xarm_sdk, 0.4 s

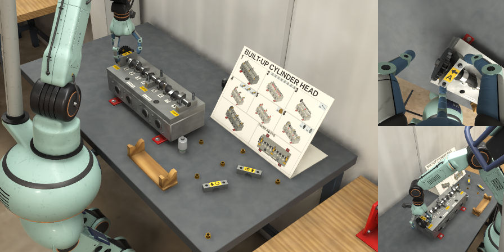R 391 301 995, 1 8 -100, 2 -100 -8, 103, tips 0 -64 147, 47 33 148, -47 33 148. Base. Camera -476 -1208 1988, 49 61 -62, 79 -62 1
arm.set_servo_cartesian([391.4, 300.5, 995.0, -175.3, -0.8, 0.9])
arm.set_gripper_position(618)
arm.move_thumb(0.0, -64.5, 146.8)
arm.move_index(47.0, 33.0, 147.6)
arm.move_middle(-46.8, 32.9, 148.1)
base.move(0.0, 0.0, 0.0)

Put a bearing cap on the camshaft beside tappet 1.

arm.set_servo_cartesian([391.0, 298.9, 994.8, -175.4, -0.8, 0.9])
arm.set_gripper_position(632)
arm.move_thumb(0.0, -64.7, 146.8)
arm.move_index(45.9, 38.0, 146.6)
arm.move_middle(-46.5, 36.8, 146.9)
